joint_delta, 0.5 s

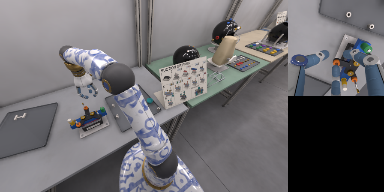R joints -11 33 11 68 -6 80 -148, 569 167 184, 0 0 -100, -98 18 0, 34, tips 0 -25 147, 22 13 147, -22 12 147. Torso joints 512. Base. Head -30 47. Camera 9 111 656, 59 -34 -73, -50 -87 0

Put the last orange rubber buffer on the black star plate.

R593508477505514484467500t500500500i500500500m500500500 B500500500
